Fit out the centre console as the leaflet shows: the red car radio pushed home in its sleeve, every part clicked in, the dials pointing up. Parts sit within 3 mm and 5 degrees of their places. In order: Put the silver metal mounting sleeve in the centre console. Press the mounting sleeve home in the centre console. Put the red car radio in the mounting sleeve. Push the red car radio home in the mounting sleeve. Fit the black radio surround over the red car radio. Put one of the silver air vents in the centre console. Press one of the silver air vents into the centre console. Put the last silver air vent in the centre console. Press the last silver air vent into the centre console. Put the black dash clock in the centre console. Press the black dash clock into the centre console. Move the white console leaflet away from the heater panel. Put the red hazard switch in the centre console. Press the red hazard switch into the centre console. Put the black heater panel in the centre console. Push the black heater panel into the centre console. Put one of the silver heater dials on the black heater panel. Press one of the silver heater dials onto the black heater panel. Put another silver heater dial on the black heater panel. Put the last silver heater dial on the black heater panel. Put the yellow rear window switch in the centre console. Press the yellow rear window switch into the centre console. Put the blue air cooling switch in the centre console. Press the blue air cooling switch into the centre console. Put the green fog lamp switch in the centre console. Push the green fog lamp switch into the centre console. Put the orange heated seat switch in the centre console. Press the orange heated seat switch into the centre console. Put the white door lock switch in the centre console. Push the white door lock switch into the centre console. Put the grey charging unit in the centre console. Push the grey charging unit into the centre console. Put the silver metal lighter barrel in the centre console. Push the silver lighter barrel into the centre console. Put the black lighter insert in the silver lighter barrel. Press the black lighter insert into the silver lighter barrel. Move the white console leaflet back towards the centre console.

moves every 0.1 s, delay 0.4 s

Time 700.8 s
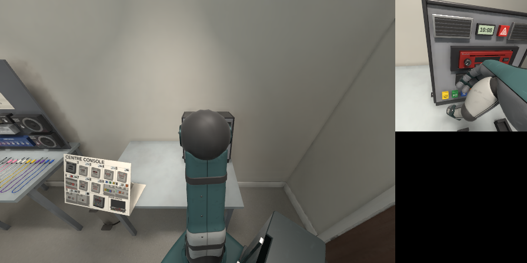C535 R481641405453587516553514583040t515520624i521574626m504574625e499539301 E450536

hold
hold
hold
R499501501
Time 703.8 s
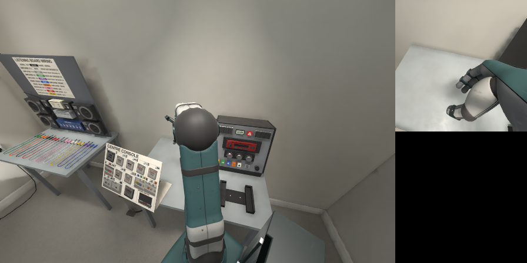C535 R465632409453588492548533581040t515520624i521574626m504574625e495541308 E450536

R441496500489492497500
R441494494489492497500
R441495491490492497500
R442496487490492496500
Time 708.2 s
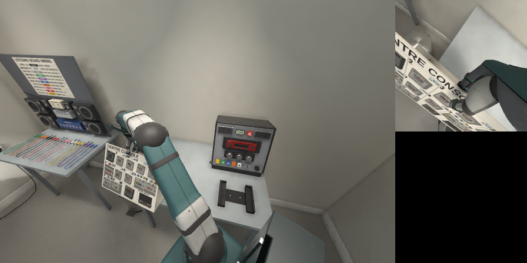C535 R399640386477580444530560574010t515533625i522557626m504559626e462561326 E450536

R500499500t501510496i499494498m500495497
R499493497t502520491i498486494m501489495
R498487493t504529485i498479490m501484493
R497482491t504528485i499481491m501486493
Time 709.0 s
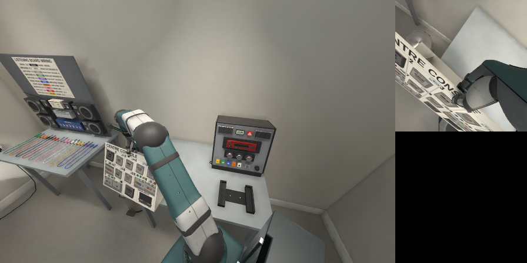C535 R398638384477580444530560574000t515541624i520554624m504554625e462560325 E450536

R504482500
R509487504499498500500
R515490506
R522494508500497500500
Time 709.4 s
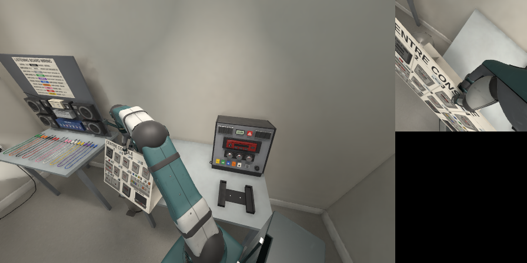C535 R397629382477580445530560574000t516541624i519554624m506552625e463558322 E450536

R527496508500496500500
R530498509500496500500
R529499510500496500500
R529500510499496500500
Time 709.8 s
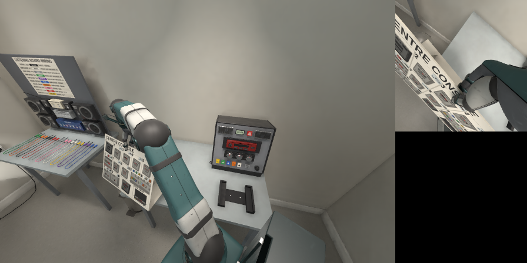C535 R401624383478580444529560574000t516541624i519553624m506552626e465556322 E450536

R530500509499496500500
R531500509500496500500
R530500509500496500500
R529500509499496500500
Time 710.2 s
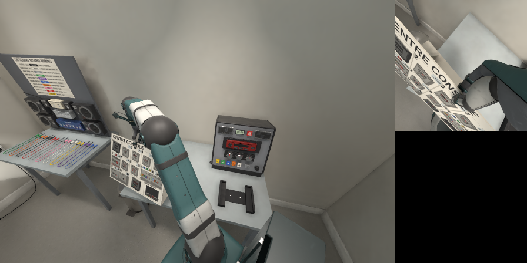C535 R413623387481580443525560576000t516541624i519553624m506552625e471553321 E450536

R529500510499495500500
R528500509500496500500
R527501508500496500500
R523504506500497500500
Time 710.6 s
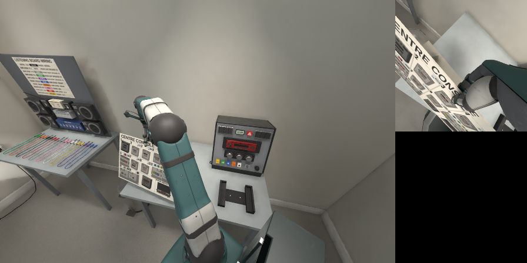C535 R426623391485580442520560577000t516541624i519553624m506552625e476551322 E450536

R517508505500498500500
R510512503
R505515502499499500500t502529485m499488493
R502517502
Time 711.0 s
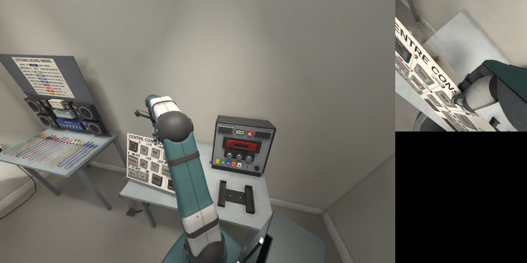C535 R438624394488580441516560578000t516541624i519553624m506552625e481550322 E450536

R500518502
R500517503i500483492m498487492
R501514504
R501511505
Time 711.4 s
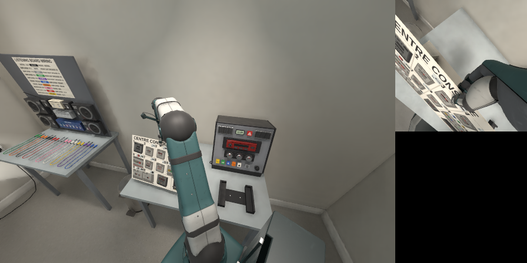C535 R443629396490580441514560579000t516541624i519553624m507552625e482551324 E450536

R501509505t501529485i498485493m497485491
R501508505
R502507506m498486492
R501505504m501490495
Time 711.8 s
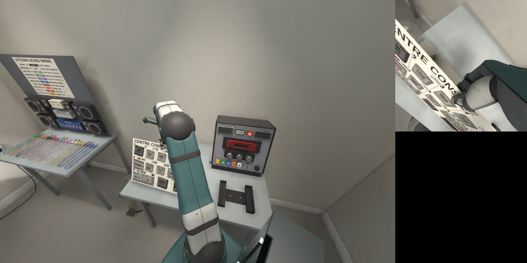C535 R443636397490580440514560578000t516540624i522553624m508553625e481552326 E450536

hold
R500500499i499483492
hold
Rt502524489i498487494m502492496
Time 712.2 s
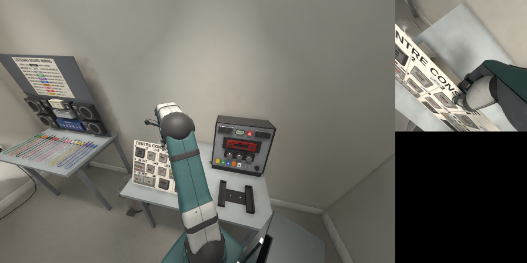C535 R444640400490580440514560578000t515541624i520553624m503552625e481554329 E450536

Rt499510496i495494497m501498499
Rt498500500i495501500m500501500
Rt499497500i499503500m499503500
R500500500t499496500i499505500m499505500
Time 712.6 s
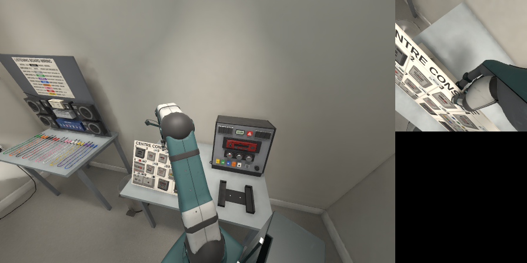C535 R444640400490580440514560578000t517540624i526552624m502552625e481555329 E450536

Rt500485499i500517500m500519500
Rt500481500i500519501m501516500
Rt500485501i500514501m502514500
Rt500492500
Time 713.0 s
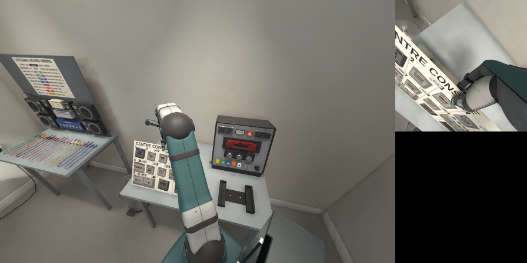C535 R444640400490580440514560578001t515538624i521555625m502554625e481555329 E450536

Rt500498500m501503500
hold
hold
R500499501501500500500
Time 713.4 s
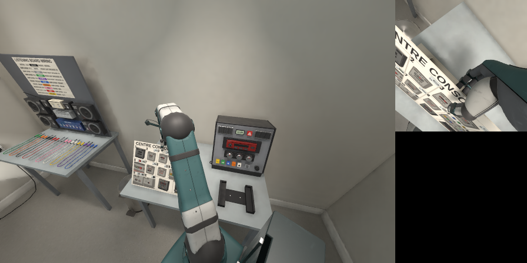C535 R444640400490580440514561578036t515522624i521573625m503571625e481555329 E450536

R501492506
R501485511500500500500
R502481514
R502481514
R503481513
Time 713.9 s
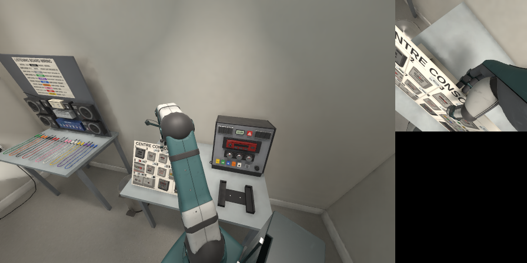C535 R444640400490580441514560579040t515519624i521574626m504574625e481555329 E450536

R502483513
R501489509
hold
hold
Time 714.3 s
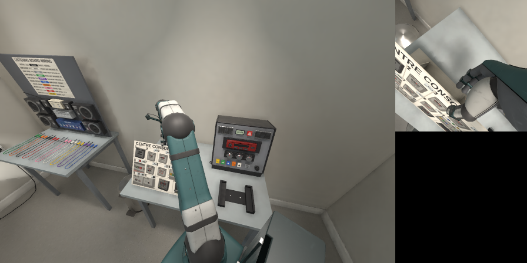C535 R444633405490580441514560579040t515519624i521574626m504574625e481556331 E450536

hold
hold
hold
hold
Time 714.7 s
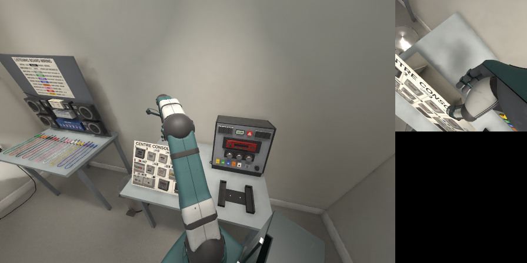C535 R445628409490580441514560579040t515519624i521574626m504574625e481558334 E450536

hold
hold
hold
hold
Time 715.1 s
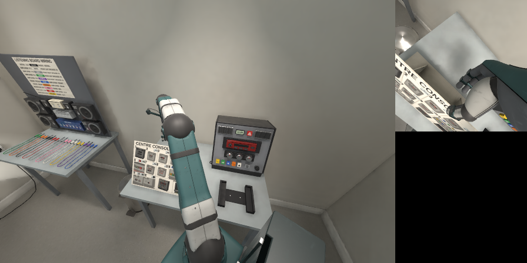C535 R445628409490580441514560579040t515519624i521574626m504574625e481558334 E450536

hold
hold
hold
hold
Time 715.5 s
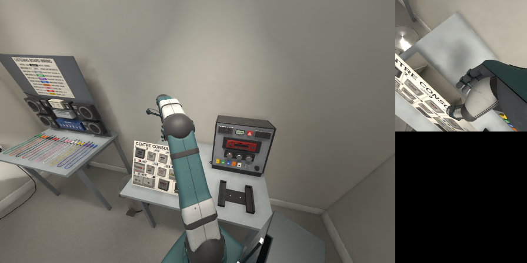C535 R445628409490580441514560579040t515519624i521574626m504574625e481558334 E450536

done
